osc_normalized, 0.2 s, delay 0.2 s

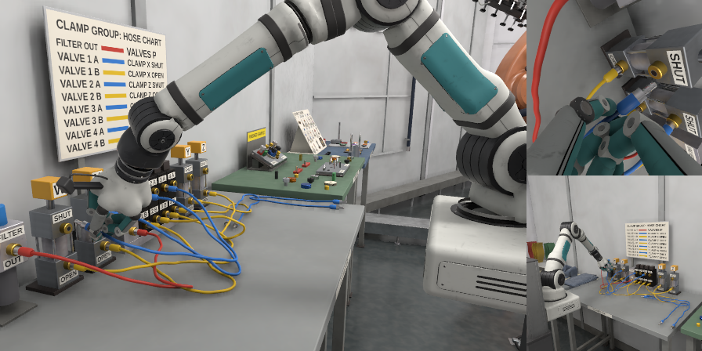R 722 292 129, 58 -5 -81, 18 -97 18, 16, tips 0 -10 147, -20 6 93, 16 22 147, -6 8 148, 12 4 124. Base. Camera 159 806 393, 40 -89 -22, -91 -41 1

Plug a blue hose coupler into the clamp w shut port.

[0.011, 0.002, -0.005, -0.017, 0.062, -0.025, 0.99, 0.000, 0.000, 0.000, 0.000, 0.000, 0.000, 0.000, 0.000, 0.000, 0.000, 0.000, 0.000, 0.000, 0.000, 0.000, 0.000, 0.000, 0.000]
